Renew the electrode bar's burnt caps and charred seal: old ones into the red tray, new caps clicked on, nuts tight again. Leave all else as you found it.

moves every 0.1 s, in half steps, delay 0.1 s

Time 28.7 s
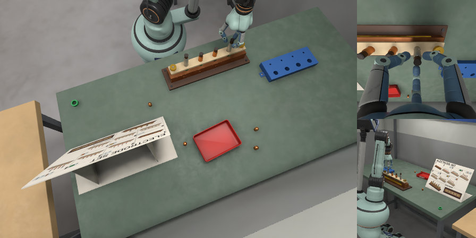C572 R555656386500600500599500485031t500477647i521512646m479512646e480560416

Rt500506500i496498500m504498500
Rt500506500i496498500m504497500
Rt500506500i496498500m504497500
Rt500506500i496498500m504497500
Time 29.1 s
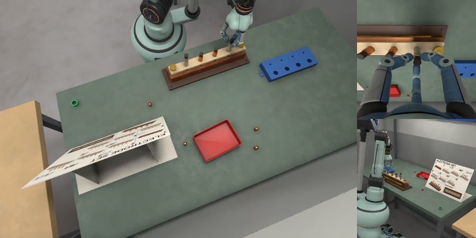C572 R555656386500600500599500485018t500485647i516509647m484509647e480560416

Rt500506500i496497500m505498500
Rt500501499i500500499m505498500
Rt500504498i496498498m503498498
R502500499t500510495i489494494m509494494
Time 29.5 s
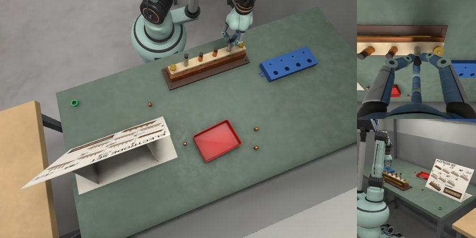C572 R555655386500600500599500485013t500488648i514508647m488507648e480560416

Rt500513494i486492493m512493492
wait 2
Ri487492493
hold
Rt500513494i485491492m513493493
Rt500514492i484490490m515492491
R500496500t500516491i482490489m516491490
R500486500
R502476499t500515492
R502466499
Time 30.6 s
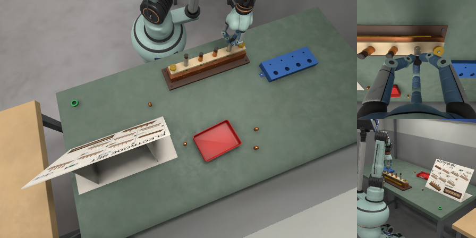C572 R555655386500600500599501485010t500489647i513507646m489506646e479560416

R499462498
R499462487500498500500
R498464470500496500500
R496482445500490500500
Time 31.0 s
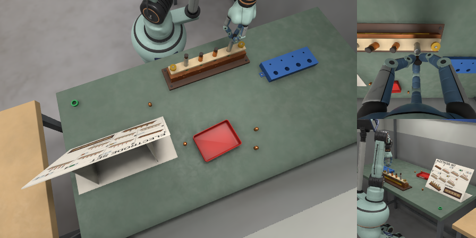C572 R555646384500600500599500486009t500490647i513507646m488506646e477560417

R492504423500486500500
R491518406500482500500
R491522399498480501500m518491489
R492524397498480501500
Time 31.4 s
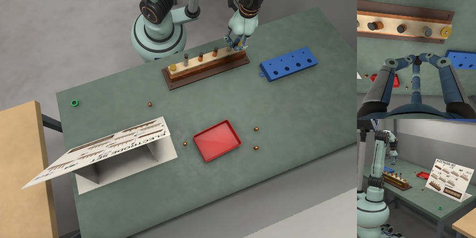C572 R553647366500600501600500497009t500490647i513507646m488506646e485562412

R492524397497480499500
R490524397497482499500
R489522396498482501500i481492489m518492489
R490524397498480501500
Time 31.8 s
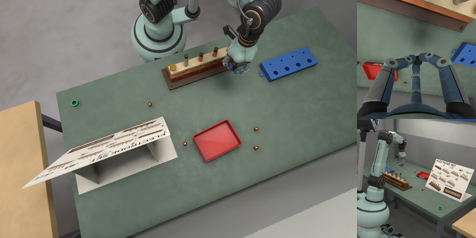C572 R552651346500600501599499510009t500491646i514506646m488506646e491565404

R491524395497480499500i487494493m513493492
R490524393497480499500i487493492
R492524397496480502500t500498504i500500503m500500503
R492526397496480502500
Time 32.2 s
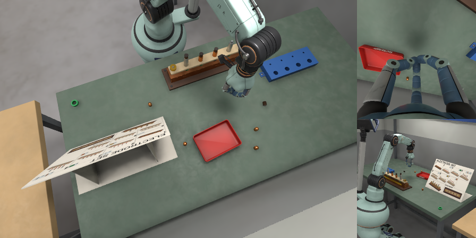C572 R550657320500600501596500527000t500497644i508504644m492504644e500576386

R492526397497480499500t500500502i498500501m502499501
R492526401497482499500i495498499m506497499
R492526416497484499500i494497499m506497499
R497518453498490501500
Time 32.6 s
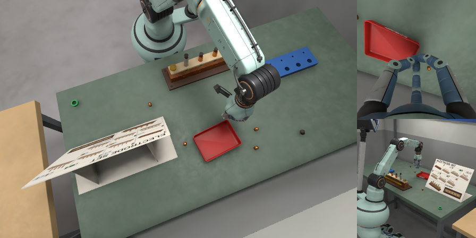C572 R548662301500600501592500539001t500495647i510505647m491505648e504586374

Rt500504498i494497497m507497496
Rt500505498i494497496m507496496
hold
hold
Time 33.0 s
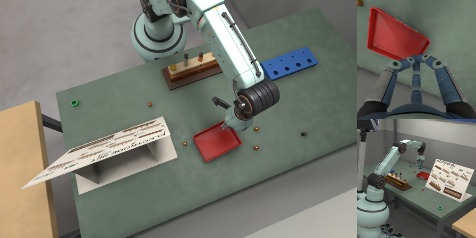C572 R548664295500600500590500543000t500495647i508504647m492504648e505591370

R500500500500490500500
R500498500500482500500t500499498i498500498m502500497
R500498500500488500500t500488499i507505499m493505498
R500500500500496500500t500481499i513508499m486508499
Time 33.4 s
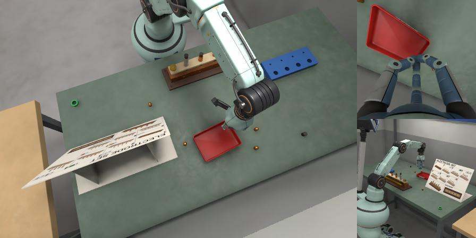C572 R548664295500600500586500550001t500494646i509504647m492505647e505591370

Rt500482500i513508500m486508500
Rm491505501
Rt500497500
Ri501501500
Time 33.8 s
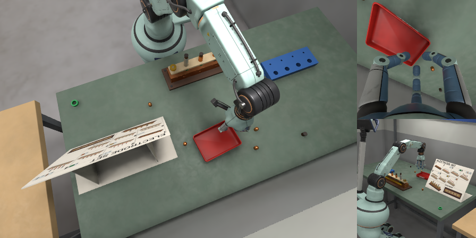C572 R548664295500600500586500551033t500475646i521512646m479512646e505591370

B500502500
B500506499
B501510497
B502514496
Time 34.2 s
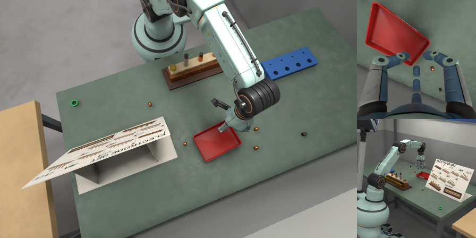C572 R549664295500600500586500551034t500475646i522513646m478513647e507591371

B502518496
B502522496
B502525495
B503527493
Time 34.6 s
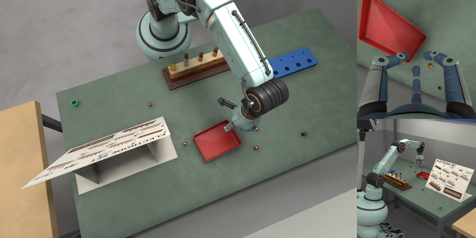C572 R556664296500600500587500549034t500475646i522513646m478513647e515591372

B503530493
B503532493
B504534492
B504536491
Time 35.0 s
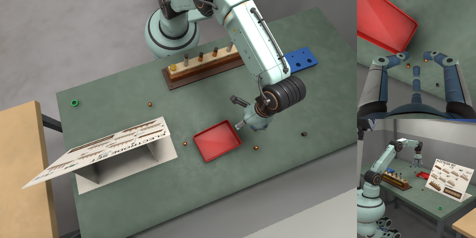C572 R566664297500600500588500548034t500475646i522513646m478513647e528591374

B504536492
B504537492
B504538491
B504537491
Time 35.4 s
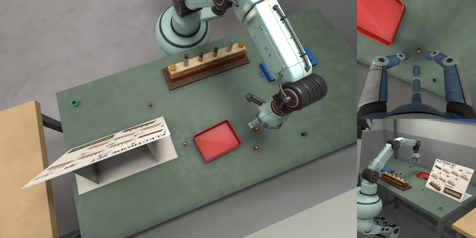C572 R579664298500600500589500545034t500475646i522513646m478513647e543591376

B504536492
B504535492
B503534492
B503532493
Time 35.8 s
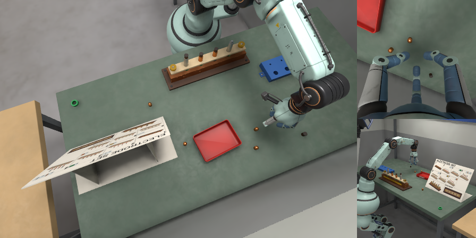C572 R590664299500600500590500543034t500475646i522513646m478513647e554591377

B503530493
B503527494
B503524494
B502520495
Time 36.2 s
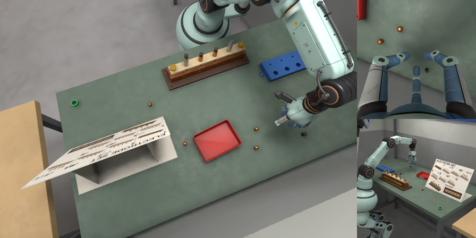C572 R600664299500600500591500541034t500475646i522513646m478513647e566591379

B501517496
B501513497
B501509498
B501505499
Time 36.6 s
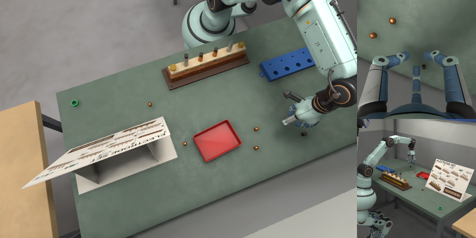C572 R607664299500600500592500540034t500475646i522513646m478513647e574591379

hold
hold
R515500495497500499500
R535502489497498497500
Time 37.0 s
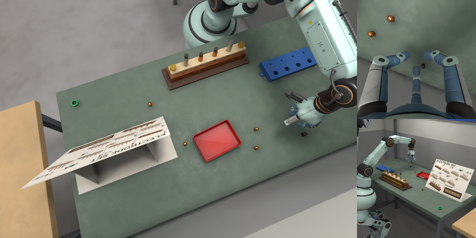C572 R608664299500600500592500540034t500475646i522513646m478513647e575591379

R559506481494496496500
R577508475491496495500
R583512475489496496500
R573520477489496496500
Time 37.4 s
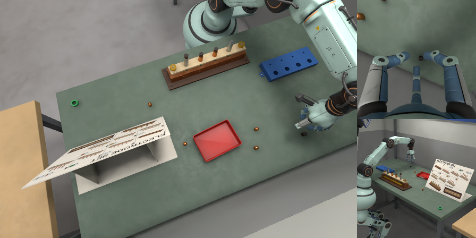C572 R620665296502600496591500542034t500475646i522513646m478513647e580597376

R552536484
R528548490497500497500
R511544495
R502534499
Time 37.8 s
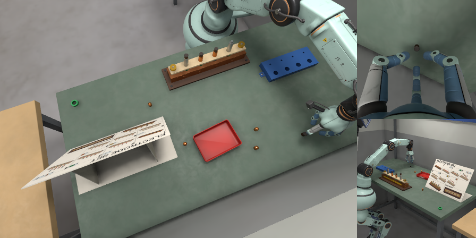C572 R632673292504599491590500543034t500475646i522513646m478513647e586605373

R500518500
hold
hold
R497512499
